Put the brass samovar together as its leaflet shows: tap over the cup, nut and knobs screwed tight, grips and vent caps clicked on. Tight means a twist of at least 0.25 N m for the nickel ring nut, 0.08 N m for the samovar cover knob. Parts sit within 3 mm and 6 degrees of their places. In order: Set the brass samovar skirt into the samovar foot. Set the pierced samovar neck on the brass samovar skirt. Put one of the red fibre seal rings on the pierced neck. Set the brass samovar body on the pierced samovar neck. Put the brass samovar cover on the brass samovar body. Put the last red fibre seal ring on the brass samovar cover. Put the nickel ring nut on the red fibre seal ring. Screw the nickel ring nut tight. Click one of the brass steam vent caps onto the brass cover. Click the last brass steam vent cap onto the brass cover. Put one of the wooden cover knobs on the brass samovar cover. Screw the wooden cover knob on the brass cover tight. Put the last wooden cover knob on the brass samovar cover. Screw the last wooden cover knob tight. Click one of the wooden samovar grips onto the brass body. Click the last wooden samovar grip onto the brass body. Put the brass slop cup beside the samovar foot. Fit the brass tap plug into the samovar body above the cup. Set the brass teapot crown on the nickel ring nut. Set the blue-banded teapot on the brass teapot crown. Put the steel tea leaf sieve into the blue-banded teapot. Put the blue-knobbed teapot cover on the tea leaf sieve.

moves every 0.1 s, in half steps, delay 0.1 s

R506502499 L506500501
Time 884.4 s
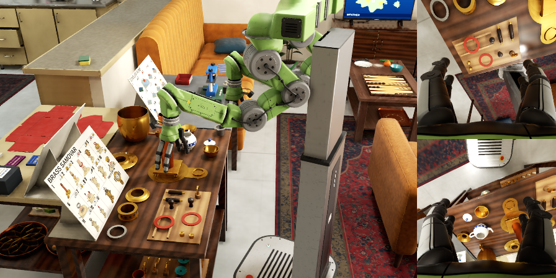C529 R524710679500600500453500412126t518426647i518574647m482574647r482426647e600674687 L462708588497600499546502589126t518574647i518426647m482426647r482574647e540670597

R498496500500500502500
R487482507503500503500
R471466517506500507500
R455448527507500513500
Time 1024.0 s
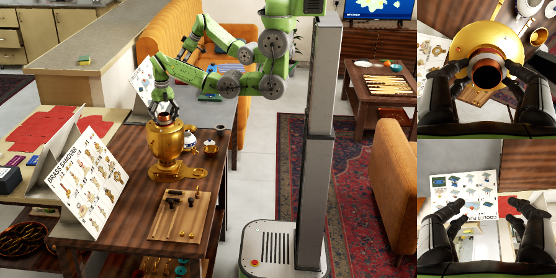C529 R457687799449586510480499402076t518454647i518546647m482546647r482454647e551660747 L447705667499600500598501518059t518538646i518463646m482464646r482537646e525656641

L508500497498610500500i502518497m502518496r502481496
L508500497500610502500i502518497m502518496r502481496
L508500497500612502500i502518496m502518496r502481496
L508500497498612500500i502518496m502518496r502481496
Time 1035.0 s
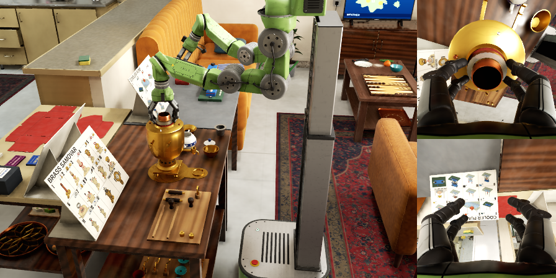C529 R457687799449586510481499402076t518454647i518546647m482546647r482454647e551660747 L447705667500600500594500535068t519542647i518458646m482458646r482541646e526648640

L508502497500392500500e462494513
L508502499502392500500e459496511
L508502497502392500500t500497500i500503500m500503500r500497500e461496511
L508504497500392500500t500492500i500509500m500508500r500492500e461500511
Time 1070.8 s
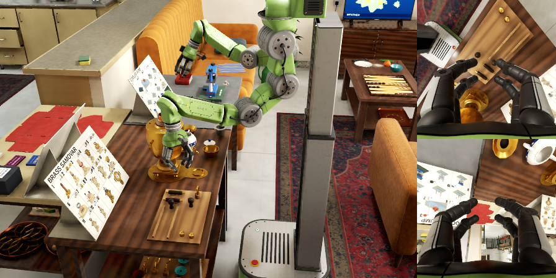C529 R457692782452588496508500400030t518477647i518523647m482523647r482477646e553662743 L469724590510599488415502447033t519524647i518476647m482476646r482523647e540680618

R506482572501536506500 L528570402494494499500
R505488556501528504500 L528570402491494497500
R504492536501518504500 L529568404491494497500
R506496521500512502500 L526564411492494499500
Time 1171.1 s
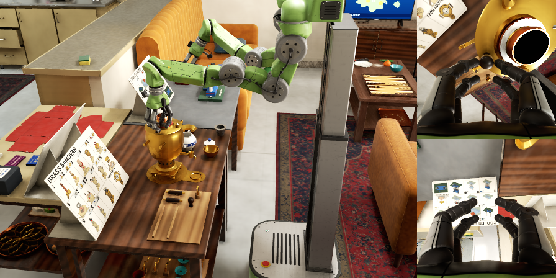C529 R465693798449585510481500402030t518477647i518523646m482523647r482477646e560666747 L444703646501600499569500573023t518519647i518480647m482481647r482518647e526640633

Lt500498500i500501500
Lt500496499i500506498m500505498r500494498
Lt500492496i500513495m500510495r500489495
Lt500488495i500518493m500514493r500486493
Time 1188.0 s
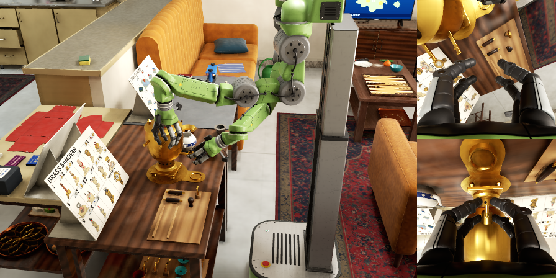C529 R479747654424561523471500404013t519486647i518514647m482517647r482484647e575688698 L458712615500600501580500440038t518527647i518473647m482473647r482527647e541660621

Rr500515494 L562598469498490500500
Rm500482493 L562598469498490500500
L558594470500490502500
Rr500516494 L553584475500492502500
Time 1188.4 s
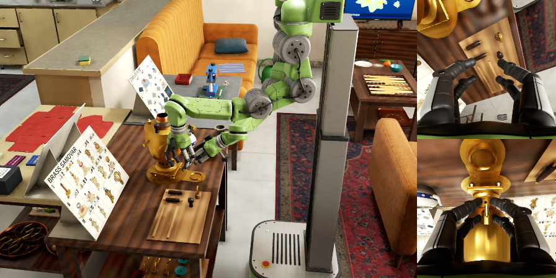C529 R479747654424561523471500404013t519486647i518514647m482517647r482484647e575688698 L470733608500600500584500446038t518527647i518473647m482473647r482527647e553671620

Rm500481493 L545568480498494500500
Rm500481492r500516493 L534548486498494500500
Rr500517493 L521530492
Rm500480492 L513516496
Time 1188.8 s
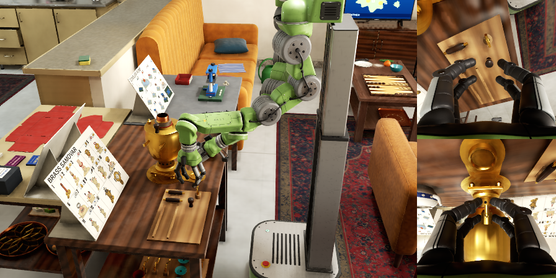C529 R479747654424561523471500404013t519486647i518514647m482517647r482484647e575688698 L478746604500600500587500450038t518527647i518473647m482473647r482527647e558676620

L510506500
Rr500518493
Rr500518492
Rm500479491
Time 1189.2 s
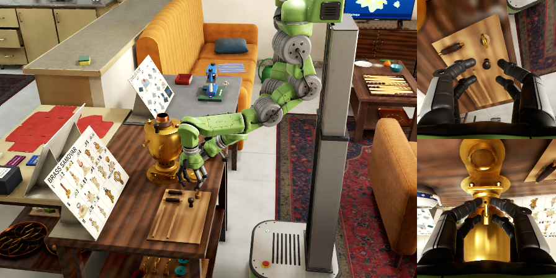C529 R478747654424561523471500404013t519486647i518514647m482516647r482484647e575688698 L479748603500600500587500450038t518527647i518473647m482473647r482527647e559676620

Rr500519492
hold
Rm500478491
Rr500520492
hold
Rm500477490r500520491
L508504501
Rr500521491 L511508502
hold
Rm500476490 L507502503
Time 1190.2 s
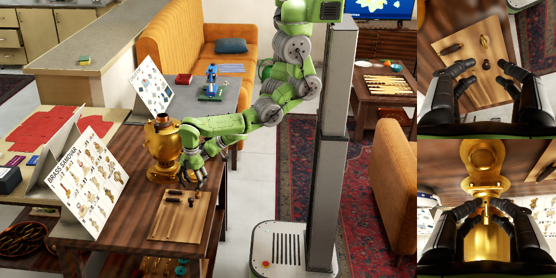C529 R478747654424561523471500404013t519486647i518514647m482516647r482484647e575688698 L479749604500600500587500450038t518527647i518473647m482473647r482527647e559676620

Rm500476489r500522490 Le467512497
hold
hold
Rm500475489 L506518501
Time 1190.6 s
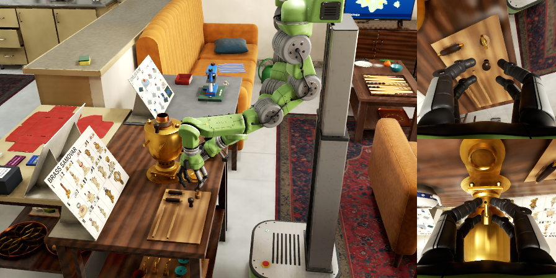C529 R478747654424561523471500404013t519486647i518514647m482516647r482484647e575688698 L479749604500600500587500450038t518527647i518473647m482473647r482527647e559677620

Rr500523490 L506532501
L504538499
Rm500475488r500523489 L504540499500498502500
Rm500474488 L506540501
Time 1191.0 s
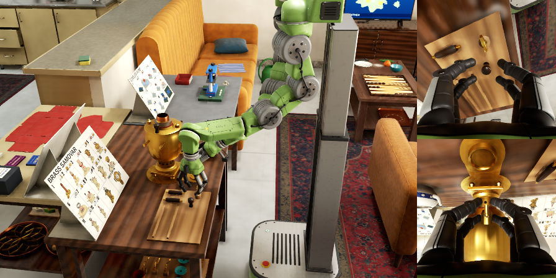C529 R478747654424561523471500404013t519486647i518514647m482516647r482484647e575688698 L479757603500600500587500451038t518527647i518473647m482473647r482527647e558679620

Rr500524489 L506536501t500497500i500503500m500503500r500497500
L506530501t500491500i500509500m500508500r500492500
L504520501t500488500i500512500m500512500r500488500
L507512503t500498499i500504499m500504499r500497499
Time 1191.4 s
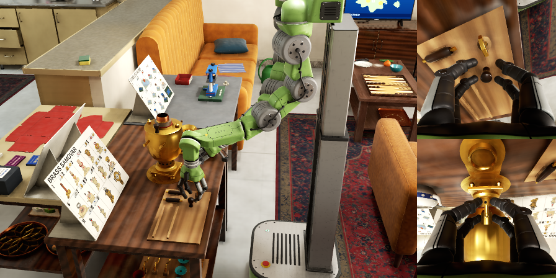C529 R478747654424561523471500404013t519486647i518514647m482516647r482484647e575688698 L479763603500600500587500451022t518518647i518480647m482480647r482520647e557681620

Rm500473487 Lt500494498i500510497m500510497r500491497
Rr500525489 Lt500491497i500513495m500514495r500486495
Rr500525488 Lt500489496i500515494m500517494r500483494
Li500510496
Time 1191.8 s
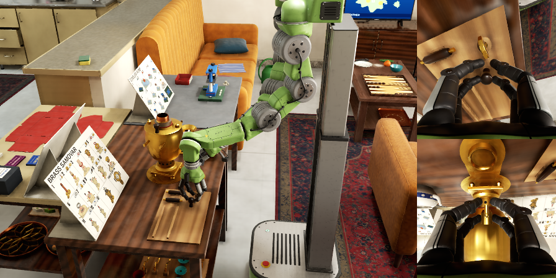C529 R478747654424561523471500404013t519486647i518514647m482516647r482484647e575688698 L479764604500600500587501451000t518509644i518494642m482483646r482518646e557681620

Rm500472487 Lt500498499i500504498
Li500502499
Rm500472486r500526488
L506496501
L506482501
Rm500471486r500526487 L504464501
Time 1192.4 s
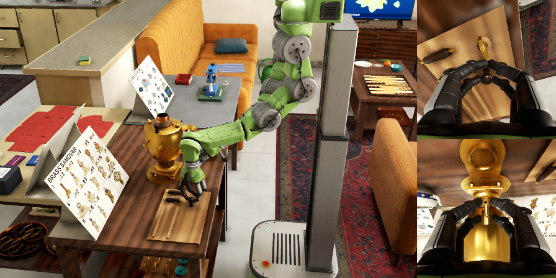C529 R478747654424561523471500404013t519486647i518514647m482516647r482484647e575688698 L479763604500600500587500451000t518509643i518495641m482483646r482518646e558681620

Rr500527487 L499448504500496500500
L489438508500492500500
Rm500471485 L472430515500482500500e435476497
L453420522500470498500e416468496
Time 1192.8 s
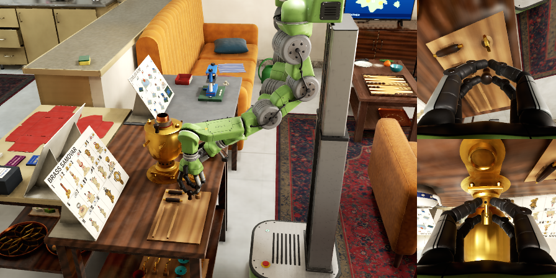C529 R478747654424561523471500404013t519486647i518514647m482516647r482484647e575688698 L476751605499600500589501455000t518509643i518495641m482483646r482518646e556677620

L442410528500462498500
Rm500470485r500528487 L438404531500460500500
L441402536500460500500
Rr500528486 L446400541502460500500
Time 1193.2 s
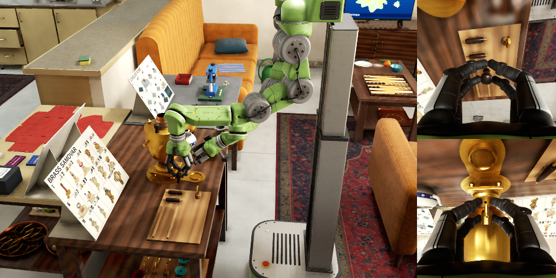C529 R478747654424561523471500404013t519486647i518514647m482516647r482484647e575687698 L462731610500600500598500482000t518509643i518495641m482483646r482518646e543667620

L451400545502460500500
Rm500470484 L455400548500462500500
L460400553500464500500
Rm500469484r500529486 L465400559500464500500
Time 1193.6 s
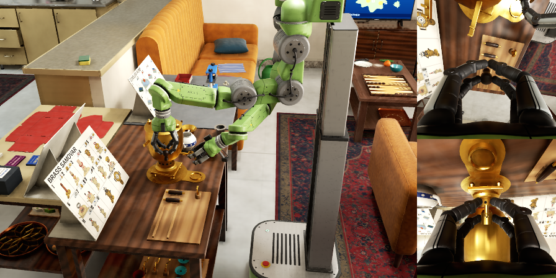C529 R478747654424561523471500404013t519486647i518514647m482516647r482484647e575687698 L450709620500600500599500511000t518509643i518495641m482483646r482518646e531651623

L470404566500460500500
L476412577500454500500
Rr500529485 L489432593500450502500
L502448609500444502500
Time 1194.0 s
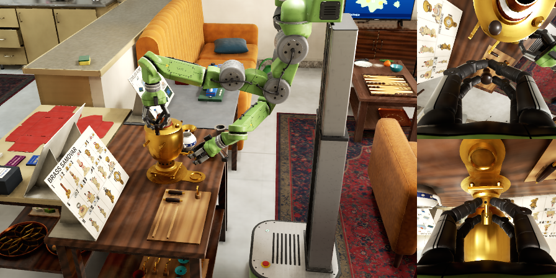C529 R478747654424561523471500404013t519486647i518514647m482516647r482484647e575687698 L442690635501600499591500541000t518509643i518495641m482483646r482518646e524636630

L514462619501442504500
Rm500468483r500530485 L520470622501440506500
L522474620503442506500
L521476614503444506500
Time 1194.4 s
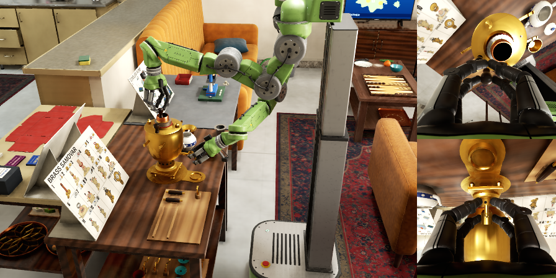C529 R478747654424561523471500404013t519486647i518514647m482516647r482484647e575687698 L443685660502600499565500576000t518509643i518495641m482483646r482518646e523631642

L520492596503450506500
Rr500530484 L518508574503458506500
L516526546503468506500
Rm500467482 L512536522503476506500
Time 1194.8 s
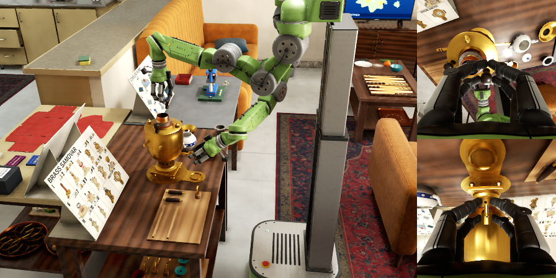C529 R478747654424561523471500404013t519486647i518514647m482516647r482484647e575687698 L446689679502600499535500594000t518509643i518495641m482483646r482518646e522632649

L510530509503484506500
Rr500531484 L509512505503490506500
L507496503
hold
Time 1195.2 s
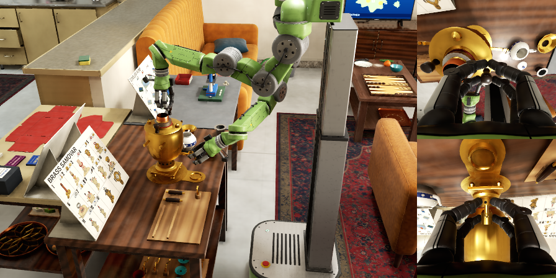C529 R478747654424561523471500404013t519486647i518514647m482516647r482484647e575687698 L447699681503600499525501597000t518509643i518495641m482483646r482518646e523636650

hold
Rm500466482
Rm500466481r500531483
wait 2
L497460505504500510500
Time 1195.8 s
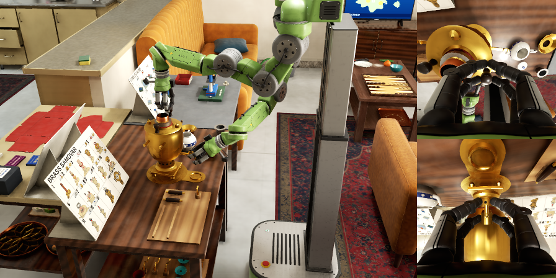C529 R478747654424561523471500404013t519486647i518514647m482516647r482484647e575687698 L448699681503600499525501597000t518509643i518495641m482483646r482518646e523636650

Rr500532483 L499464504
L503476504503500506500
Rm500465481 L504484501
L504484501503500504500
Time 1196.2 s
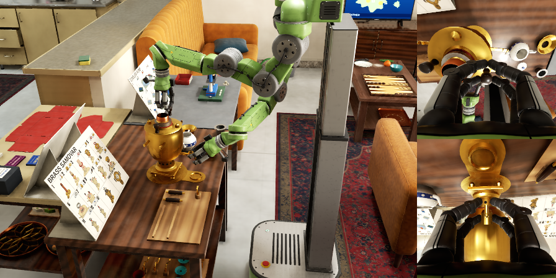C529 R478747654424561523471500404013t519486647i518514647m482516647r482485647e575687698 L447699681502600499525500597000t518509643i518495641m482483646r482518646e523636650

hold
Rm500465480r500532482
hold
hold
Rr500533482 L493452505504500512500
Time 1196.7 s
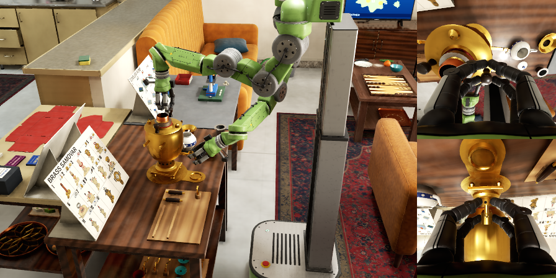C529 R478747654424561523471500404013t519486647i518514647m482516647r482485647e575687698 L448700681503600499525500597000t518509643i518495641m482483646r482518646e523636650

L493454505
L499470504
L504484501503500506500
L504484501
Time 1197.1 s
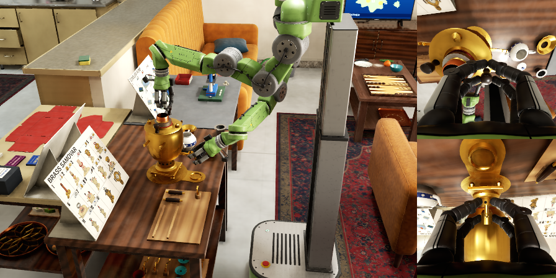C529 R478747654424561523471500404013t519486647i518514647m482516647r482485647e575687698 L447698681501600499525500597000t518509643i518495641m482483646r482518646e523636649

L504482501
Le458532513
Le455530512
Rr500533481 Le458530515
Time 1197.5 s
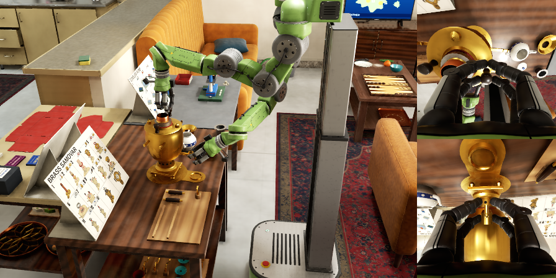C529 R478747654424561523471500404013t519486647i518514647m482516647r482485647e575687698 L447699681502600499525500597000t518509643i518495641m482483646r482518646e523636649

Rr500534481 Le458530515
Rm500464479 L497462505503500508500
hold
hold
L505480503503514506500
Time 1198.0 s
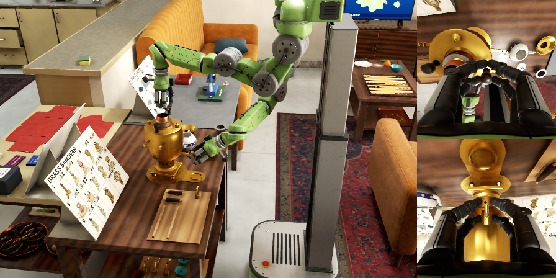C529 R478747654424561523471500404013t519486647i518514647m482516647r482485647e575687698 L447698681501600500525500597000t518509643i518495641m482483646r482518646e523635649

L505484507503534506500
L508490509501552504500
L510492509501564504500
L510490509503564504500
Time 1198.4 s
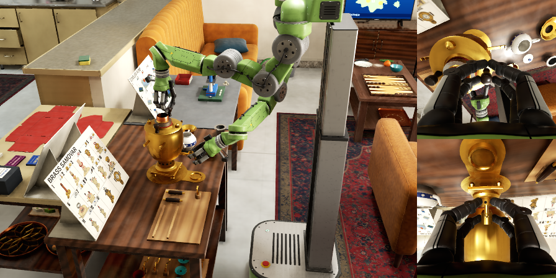C529 R478747654424561523471500404013t519486647i518514647m482516647r482485647e575687698 L448700682502600499557500582000t518509643i518495641m482483646r482518646e523638650

Rr500534480 L510490509503556504500
L509486507503542506500
Rr500535480 L507484505503524506500
L505484503503510504500m500515494
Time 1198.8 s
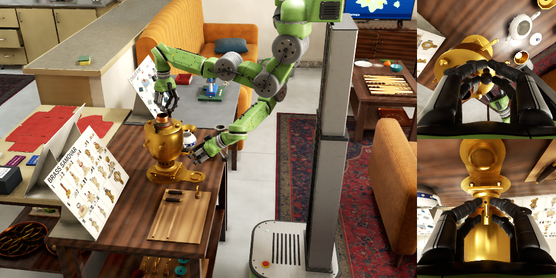C529 R478747654424561523471500404013t519486647i518514647m482516647r482485647e575687698 L449701683502600499580499559000t518509643i518495641m482483646r482518646e524641650

L504484501
hold
hold
hold
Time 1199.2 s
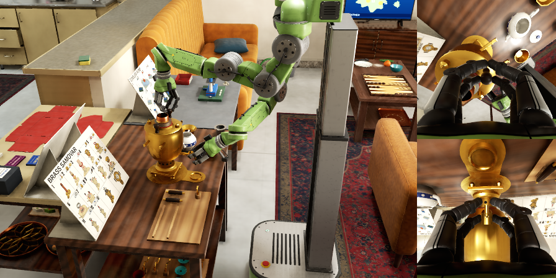C529 R478747654424561523471500404013t519486647i518514647m482516647r482485647e575687698 L449701683502600499581499558000t518509643i518495641m482483646r482518646e524640650

L499470504504500510500
L498472502504500512500
L500480502
L502488502
